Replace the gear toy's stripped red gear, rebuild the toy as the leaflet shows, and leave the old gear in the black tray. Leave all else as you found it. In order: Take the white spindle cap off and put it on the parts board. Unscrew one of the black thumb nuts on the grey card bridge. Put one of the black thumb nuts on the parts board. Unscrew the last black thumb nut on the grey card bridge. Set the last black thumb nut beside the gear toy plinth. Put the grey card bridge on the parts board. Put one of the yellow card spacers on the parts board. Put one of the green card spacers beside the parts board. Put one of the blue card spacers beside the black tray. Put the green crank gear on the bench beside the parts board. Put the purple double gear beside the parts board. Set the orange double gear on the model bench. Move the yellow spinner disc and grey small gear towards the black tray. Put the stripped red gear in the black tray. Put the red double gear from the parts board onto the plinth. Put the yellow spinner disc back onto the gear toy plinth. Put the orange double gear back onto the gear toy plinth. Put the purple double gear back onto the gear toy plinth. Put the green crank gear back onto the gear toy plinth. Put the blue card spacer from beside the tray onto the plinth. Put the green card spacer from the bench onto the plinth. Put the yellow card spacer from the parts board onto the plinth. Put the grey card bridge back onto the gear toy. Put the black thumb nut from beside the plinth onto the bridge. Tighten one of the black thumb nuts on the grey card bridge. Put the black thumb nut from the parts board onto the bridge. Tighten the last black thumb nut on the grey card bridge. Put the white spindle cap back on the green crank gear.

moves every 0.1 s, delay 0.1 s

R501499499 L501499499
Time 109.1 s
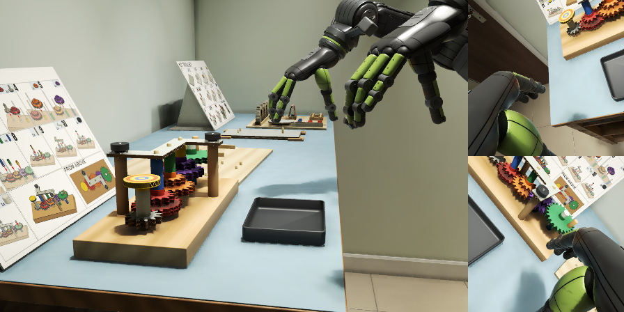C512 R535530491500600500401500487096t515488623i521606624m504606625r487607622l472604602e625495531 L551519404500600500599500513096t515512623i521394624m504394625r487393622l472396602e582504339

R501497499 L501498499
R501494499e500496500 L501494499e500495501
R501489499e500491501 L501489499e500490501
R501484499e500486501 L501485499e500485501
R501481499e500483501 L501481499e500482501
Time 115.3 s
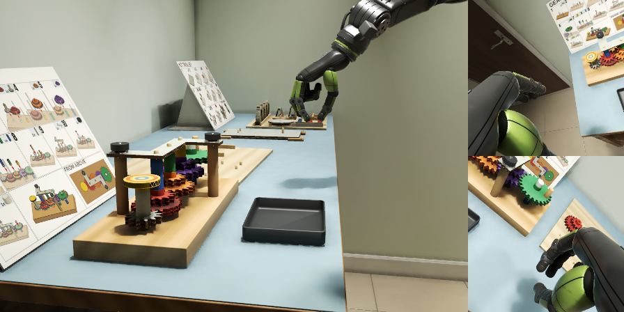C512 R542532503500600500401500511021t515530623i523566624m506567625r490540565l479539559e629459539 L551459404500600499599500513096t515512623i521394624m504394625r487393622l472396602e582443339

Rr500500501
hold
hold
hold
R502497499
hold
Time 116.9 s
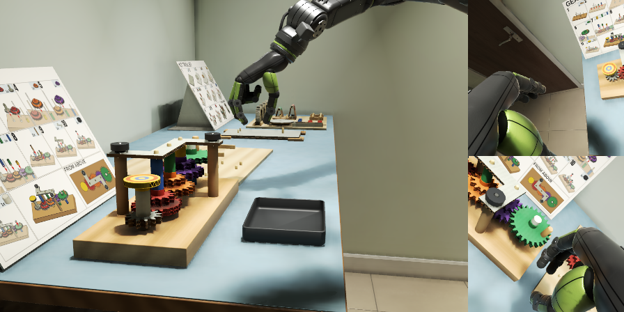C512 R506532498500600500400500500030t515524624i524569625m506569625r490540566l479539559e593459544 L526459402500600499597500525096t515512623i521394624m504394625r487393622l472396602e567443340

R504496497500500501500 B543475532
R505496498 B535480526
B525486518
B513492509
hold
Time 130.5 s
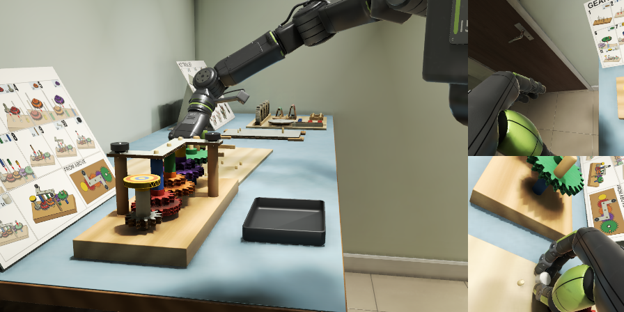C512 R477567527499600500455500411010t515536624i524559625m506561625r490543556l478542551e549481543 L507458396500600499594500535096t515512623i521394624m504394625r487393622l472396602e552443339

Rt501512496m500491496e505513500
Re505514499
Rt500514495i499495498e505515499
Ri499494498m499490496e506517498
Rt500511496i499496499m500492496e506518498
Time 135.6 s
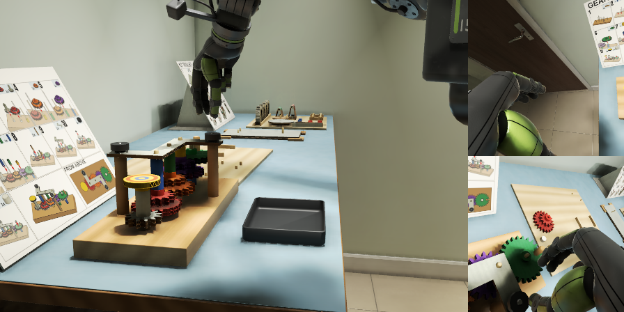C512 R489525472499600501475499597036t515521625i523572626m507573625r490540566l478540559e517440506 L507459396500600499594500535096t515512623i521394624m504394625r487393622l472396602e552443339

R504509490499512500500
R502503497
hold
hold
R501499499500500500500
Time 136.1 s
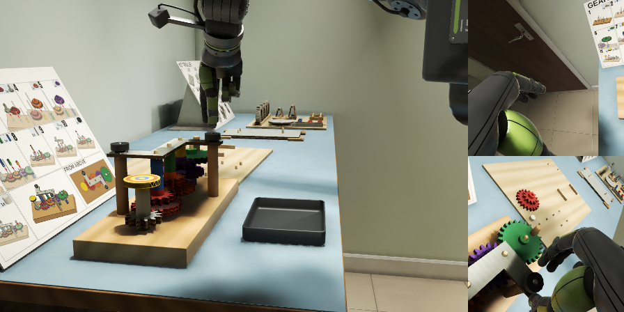C512 R490528469500600501491499600036t515521625i523572626m507573625r490540566l478540559e515441502 L508458397500600499594500535096t515512623i521394624m504394625r487393622l472396602e551443339

hold
R502501500
R503508503
R503514504
R503514502
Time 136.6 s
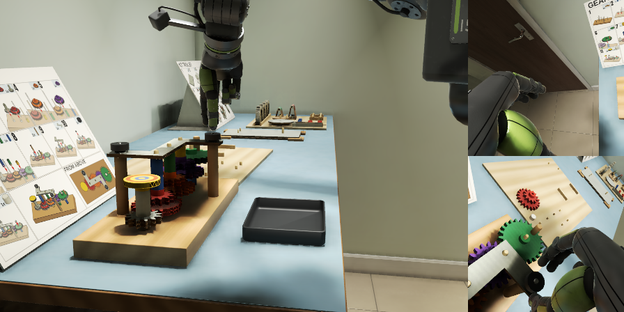C512 R490530469500600501491499600036t515521625i523572626m507573625r490540566l478540559e515442502 L507459396500600499594500535096t515512623i521394624m504394625r487393622l472396602e552443339

R503510499
R502504499500500500500
R501500499
hold
hold
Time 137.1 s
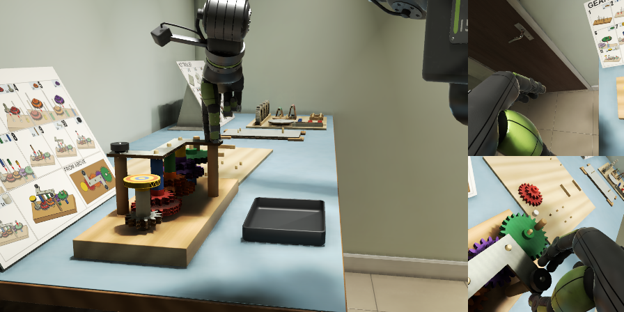C512 R490535469500600501491499600036t515521625i523572626m507573625r490540566l478540559e513444501 L507459396500600499594500535096t515512623i521394624m504394625r487393622l472396602e552443339

Re500503503
Re499511507
Re499515510
R501499500e499514507
hold
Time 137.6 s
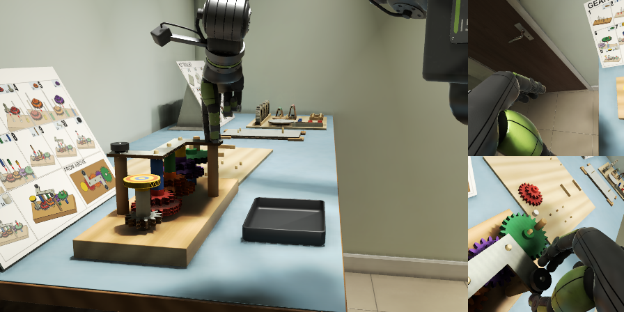C512 R490535469500600500491500600036t515521625i523572626m507573625r490540566l478540559e513448504 L507459396500600499594500535096t515512623i521394624m504394625r487393622l472396602e552443339

hold
hold
Rt500506500i500494500m500495500
R501498499500499500500e500494497
Rt500506500i500493500m500495500e500492496
R502499500500498500500t500501500i500498500m500499500e501492497
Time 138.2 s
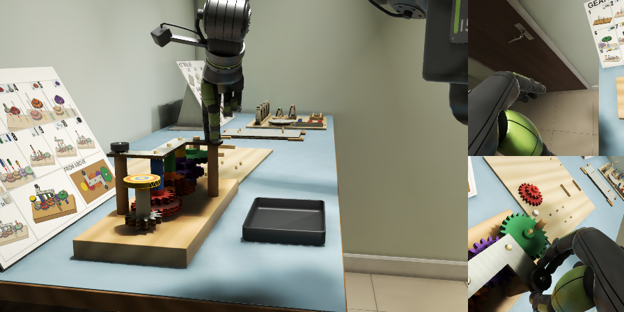C512 R490535469500600500490500600027t515526625i523568626m507568625r490540566l478540559e513448504 L507458396500600499594500535096t515512623i521394624m504394625r487393622l472396602e552443339

R502499500500498500500t501505499i500496499m500498499r500500499e501493496
R502498499500497500500t501511497i499494498m500496498r500500497l501500498e501492497
R502498499500496500500t501515495i499492497m499494497e500494495
R502498499500495500500r500500497l501500497e501494497
R502498500500490500500t500514496i499490497m500494498r500500497e503494502
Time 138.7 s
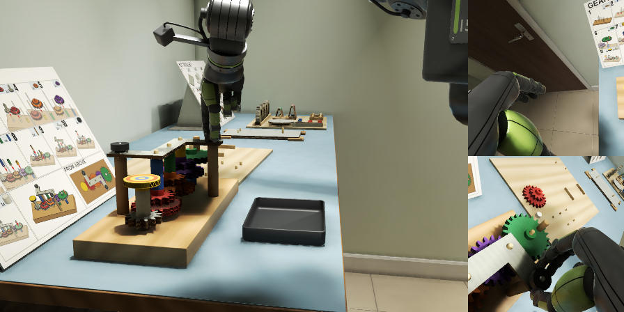C512 R490535469500600500485500599023t516529624i524567626m506566624r490540564l479540557e514444503 L507458396500600499594500535096t515512623i521394624m504394625r487393622l472396602e552443339

R502498500500483500500t500511497i499492498m500496499l500500498
R502498500500474501500m500496500r500500497l500500498
R502498500500466501500l500500498
R502498501500457500500r500500497l500501498
R502498501500450500500t499513497i499491498m500495498l500501498
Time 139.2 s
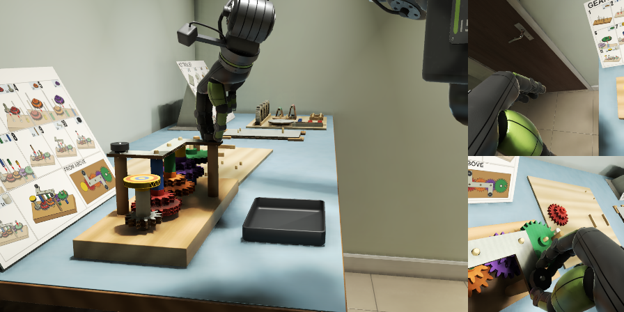C512 R490535470500600500448500585022t516529624i524567625m506565625r491540560l479540554e517442507 L507459396500600499594500535096t515512623i521394624m504394625r487393622l472396602e552443339

R502498500500447500500t499514496i499490498r499501498l500501498
R502498500500447500500t499516496m500494498
R502498501500452500500i498489497r500501499l500501499
R502498500500457501500r500502499
R502499499500458501500e533509526
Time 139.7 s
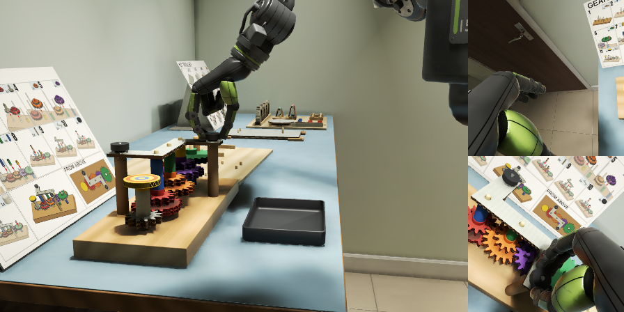C512 R490535470500600500400500507022t516530624i524567626m506565625r490541557l478541551e536448532 L507459396500600499594500535096t515512623i521394624m504394625r487393622l472396602e552443339

R502499499500458500500
R502499500500459499500
R502499501500461500500
R501498501499463500500
R500498500499463500500e470456439
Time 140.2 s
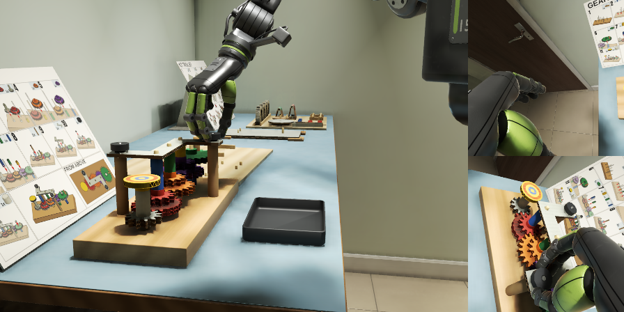C512 R490535469499600500429500429022t514530624i524567626m506566625r490542556l478542551e539428523 L507459396500600499594500535096t515512623i521394624m504394625r487393622l472396602e552443339

R500498499500457500500e472482454
R501498499500450499500e475502473
R502498499500447499500e478517490
R502498499500447499500t502515496i499492498m501495498e480524498
R502499500501447500500e478525494
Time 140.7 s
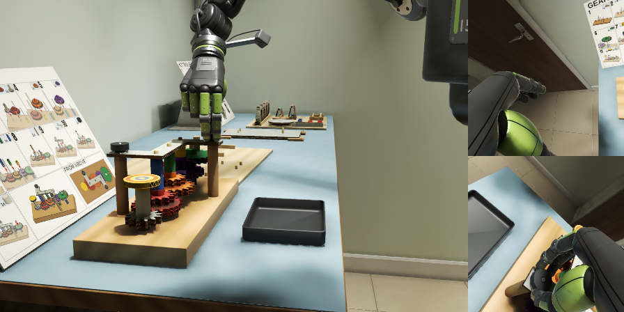C512 R490535469499600499501499400022t514528624i524565625m506565625r490542556l478542551e529426511 L507459396500600499594500535096t515512623i521394624m504394625r487393622l472396602e552443339

R502499499501447500500t502514496e477523488
R502499499500446500500t502513496e477524485
R502499499500447499500i499493498m500495498e479519479
R502498499501447500500e481515477
R502498499501447500500t502516496i498492498m500494498e485512478
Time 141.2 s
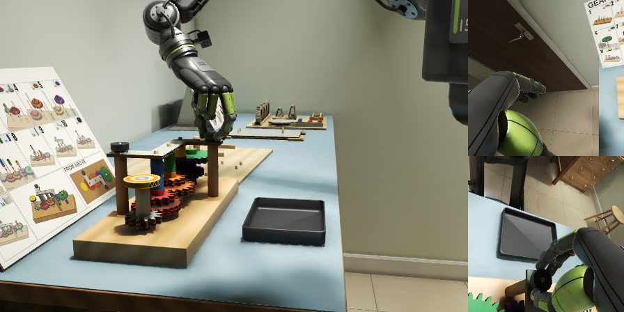C512 R491535469500600499586500448022t514528624i524565626m506565625r490542556l478542551e517438505 L507459396500600499594500535096t515512623i521394624m504394625r487393622l472396602e552443339

R502498500500447500500t502517495e488508479
R503498500500447500500t501515496i498493498m500495498e491506484
R503498499501447500500t501513497m500496499e494502485
R503498499501450500500t501515496m500496498e496502491
R503498499501467500500t501517495i499492497m500495498
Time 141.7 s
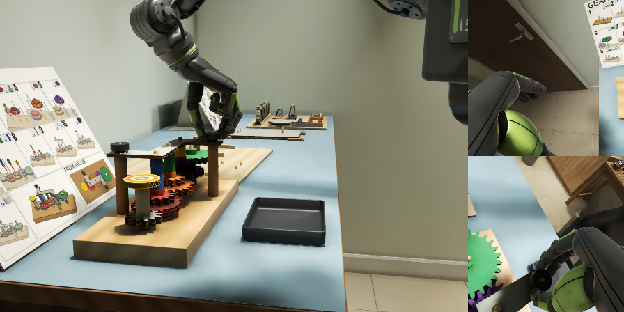C512 R491535469500600500589500546022t515528624i523565626m506565625r490542556l478542551e512441495 L507459396500600499594500535096t515512623i521394624m504394625r487393622l472396602e552443339

R503498500500488500500i499491497
Rm500495498
R502498500
Rt500514496i499493498m500496498
R502498500500503500500t500505499i499497500m500498500e499504502
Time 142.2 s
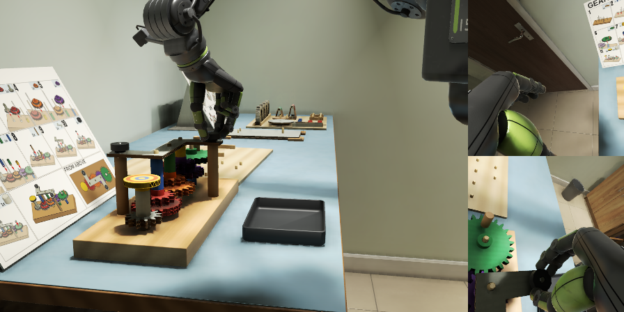C512 R491535469500600500571500570022t515528624i524565625m506565624r490542556l478542551e512441495 L507459396500600499594500535096t515512623i521394624m504394625r487393622l472396602e551443339

R502498500500504500500t500499500i500501500m500501500
R502498500500504500500t500497500i500503500m500503500
R501498500500507501500t500496500i500505500m500505500
R501498500500524501500i500504500
R501499500500542500500m500502500r500500501l500500501
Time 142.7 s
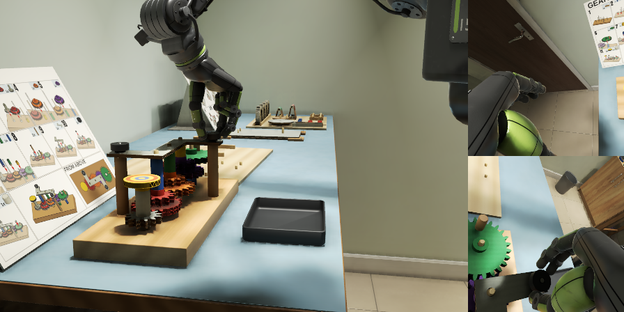C512 R491534469500600500584500555032t515523625i524570626m506569625r490542556l478542551e512443497 L508459396500600499594500535096t515512623i521394624m504394625r487393622l472396602e551443339

R500500501500551500500r500500503l501498503
R500499501500554500500m500501500r500499503l501497504
R501498500499554500500r500498506l501497504e513508532
R502498499499553501500l500499505
R503498500500553501500r500500504l500501503
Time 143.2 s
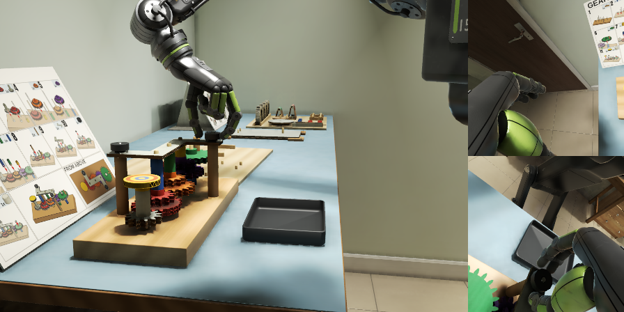C512 R490534469500600500591500458033t515523625i524571626m506571625r490540563l479538557e518446511 L507459396500600499594500535096t515512623i521394624m504394625r487393622l472396602e551443339

R503498500500553500500r500500502l500501503
R503499499499554500500r500500502e531506540
R503499499499554500500
R502499500500553500500r500500501
R502499499500553500500
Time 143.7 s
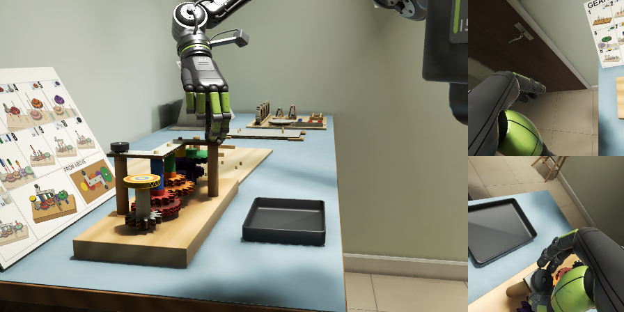C512 R491535469500600500521500402033t515523625i524571626m506571625r490541565l479539560e532447528 L507459396500600499594500535096t515512623i521394624m504394625r487393622l472396602e552443339

R502499498500553501500
R502499498500553501500
R501498498500554500500
R500498499500553500500
R500499500500547501500
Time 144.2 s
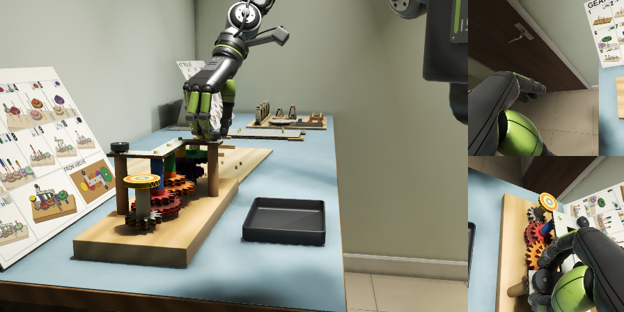C512 R490534469501600499428500431033t515523625i524571626m506571625r490541566l479539560e538428523 L508458396500600499594500535096t515512623i521394624m504394625r487393622l472396602e552443339

R500499501501539501500
R501499501501535501500e485488459
R501499500500536501500e487498475
R501499499500538500500e488505487
R501499499500540499500e486510490
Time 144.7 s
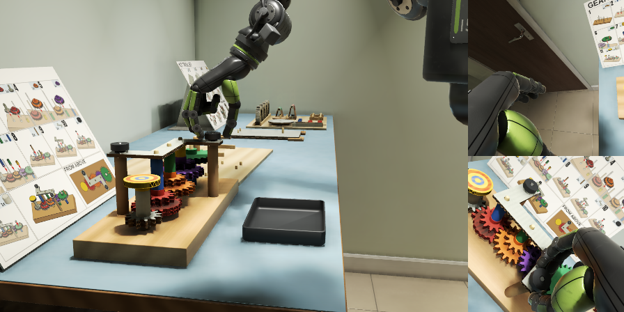C512 R490534470499600499400499499033t515523625i524571626m506571625r490541566l479539560e530417500 L507459396500600499594500535096t515512623i521394624m504394625r487393622l472396602e551443339

R500499499500546500500e482518495
R500499499501551500500e478529503
R502500499500553499500e477537509
R502500500500554499500e477543510
R502500501500554499500e480534499
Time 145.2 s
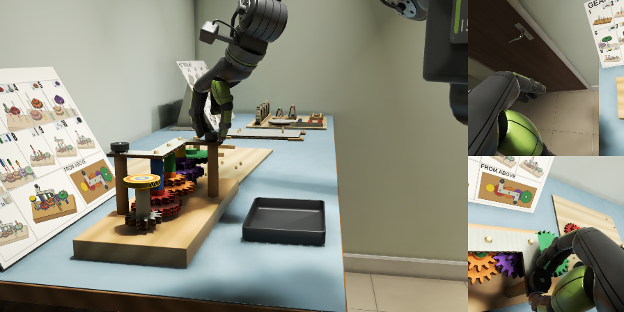C512 R490534470499600500439500579033t515523625i524571626m506571625r490541566l479539560e520429500 L507459396500600499594500535096t515512623i521394624m504394625r487393622l472396602e551443339

R502499500500549500500
R501499498500529500500
hold
hold
hold
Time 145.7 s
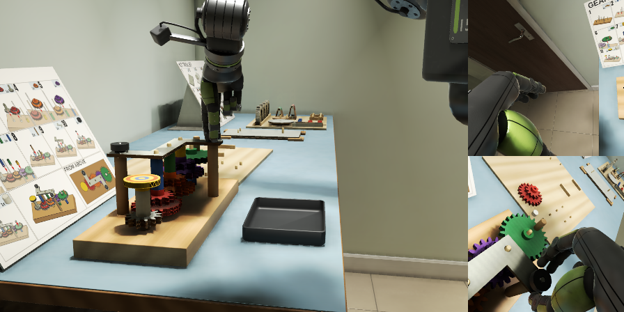C512 R490535470500600500491500600033t515523625i524571626m506571625r490541566l479539560e514438497 L508459396500600500594500535096t515512623i521394624m504394625r487393622l472396602e552443339

hold
hold
Re499508506
Re498517513
Re498521515
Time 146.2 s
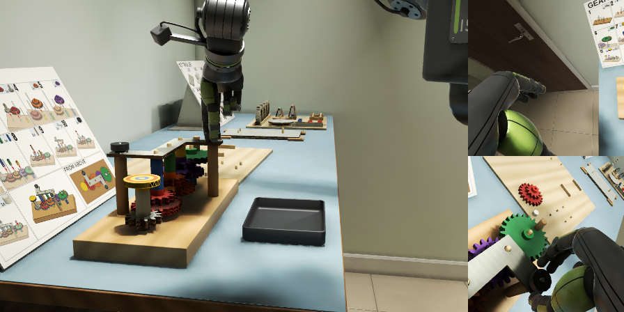C512 R490535470500600500491500600033t515523625i524571626m506571625r490541566l479539560e514441500 L507459396500600499594500535096t515512623i521394624m504394625r487393622l472396602e551443339

Re498521514
Re499518512
hold
hold
R501498499
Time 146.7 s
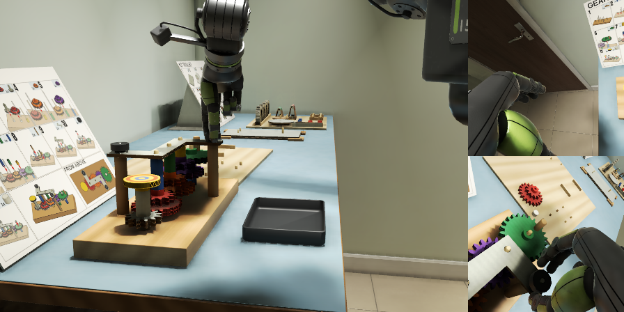C512 R490535470500600500491500600033t515523625i524571626m506571625r490541566l479539560e514448505 L507459396500600499594500535096t515512623i521394624m504394625r487393622l472396602e552443339

hold
hold
R501499500500498500500t500506500i500494500m500496500
R501499500500497500500
R501499499500496500500t500506500i500495500m500496501e500494496
R501499499501493501500t500502499m500501500e501490497
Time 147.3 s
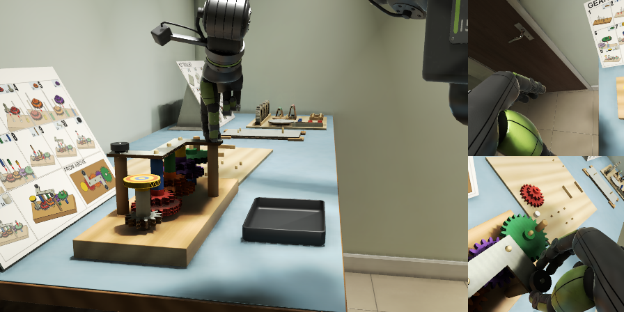C512 R490535470500600500488500599027t515525625i524566626m506568625r490541566l479539560e514448505 L507459396500600499594500535096t515512623i521394624m504394625r487393622l472396602e551443339

R502499500500475501500t500508498i499496499m500498499r500500499l500500499
R502499501500456500500t501514496i499493498m500495498r500500497l500500497
R503499501500448500500t500517495i499492497m500493497l501500497
R503498501501446500500t500517495m500495498r500500497
R503498501501446500500t499518495i498492498m500494498r500500497l501501498
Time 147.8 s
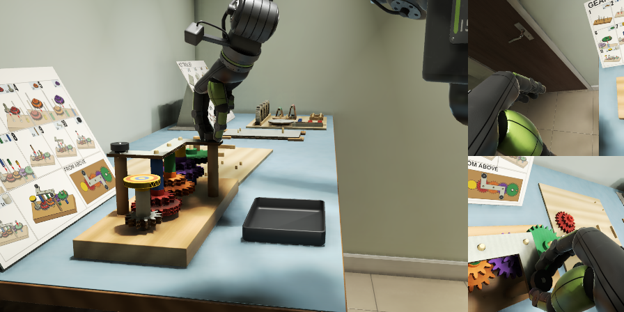C512 R490535470500600500436500577022t517528624i524564625m506565624r490540563l479539557e519445513 L507459396500600500594500535096t515512623i521394624m504394625r487393622l472396602e551443339

R502498501500448500500l500500498
R502498502500456501500t498517495r500500497l500500498
R502499502500465501500t498516495i499490497l500500498
R501499502501469500500r500501497l500501498e535536532
R501499502501471500500
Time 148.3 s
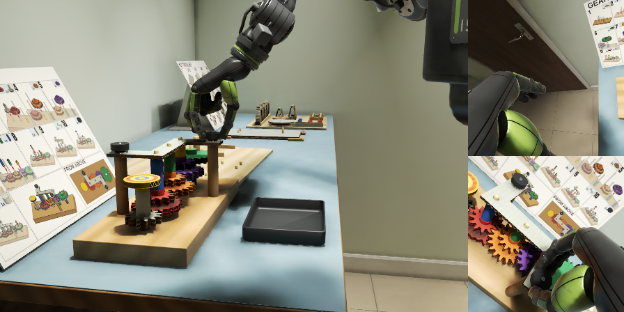C512 R490535469500600500400500500022t518529624i524565626m507566625r490540559l479540554e539454536 L508458396500600499594500535096t515512623i521394624m504394625r487393622l472396602e552443339

R501498502500475500500t497515496l500501498
R501499501500477500500r499501499
R501499501499477500500
R501498501500477500500
R501498501501472500500m499492497r500501499l500501499
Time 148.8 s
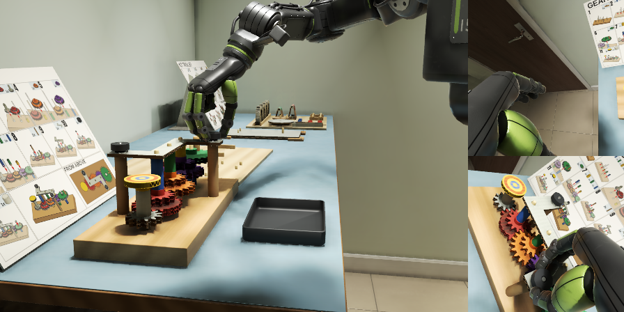C512 R490535469500600500411500454021t516529624i525565625m507567625r490542557l478541552e555482545 L508459396500600499594500535096t515512623i521394624m504394625r487393622l472396602e551443339

R501499501500465500500
R501499501500461500500
R501498501500461500500
R501498501500463500500e474446491
R500498502500465500500
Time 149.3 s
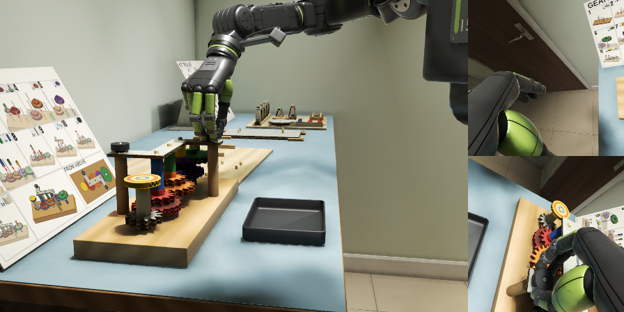C512 R490535469500600501457501410021t515529624i525564625m506567625r490543556l478542551e551474544 L508459396500600499594500535096t515512623i521394624m504394625r487393622l472396602e551443339

R500498501500462500500
R500498501500458500500
R500498500499453500500
R500499499499449499500
R500499499500447499500
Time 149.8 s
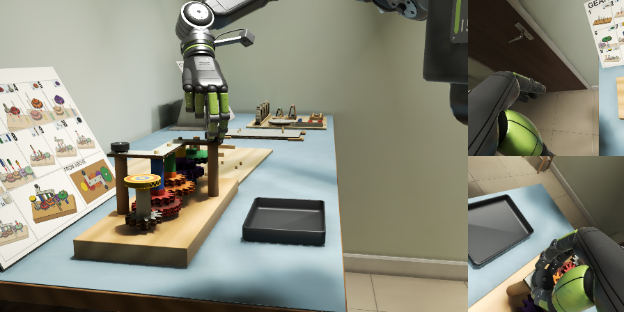C512 R491534469499600500541501409021t514530624i525564625m506567625r490543556l478542551e529453528 L507459396500600499594500535096t515512623i521394624m504394625r487393622l472396602e551443339

R501498498500446500500
R501498498500445500500
R502498498500446500500
R502498498501446500500
R502499498501446500500
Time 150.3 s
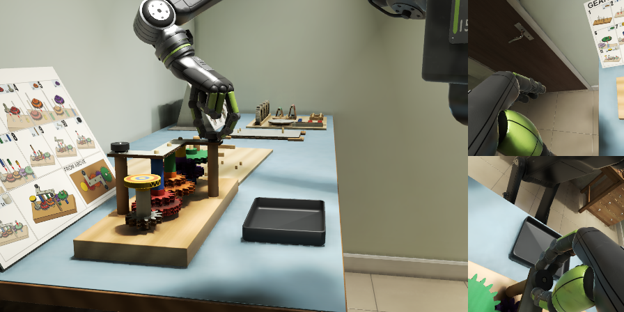C512 R491534470499600499597500477021t514529624i524564625m506566625r490543556l478542551e517451512 L507459396500600499594500535096t515512623i521394624m504394625r487393622l472396602e552443339

R503499498501446499500e488491470
R503498498501446499500t501515496i498492498m501493498
R502498498501458500500
R503499499500480500500
R503499499500494500500
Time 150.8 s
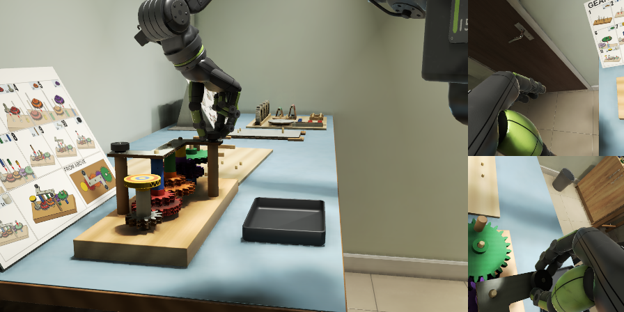C512 R490534470500600500573500569022t516528625i524564625m507566625r490543556l478542551e512446500 L507459396500600499594500535096t515512623i521394624m504394625r487393622l472396602e552443339

Rt499514496i498493498m500495498
Rt499513496m500496498
R502499499500502500500t500506498i499497499m500498499
R501499499500503500500t501500500i501500500m500499500
R501499499500504500500t500498500i500502500m500502500
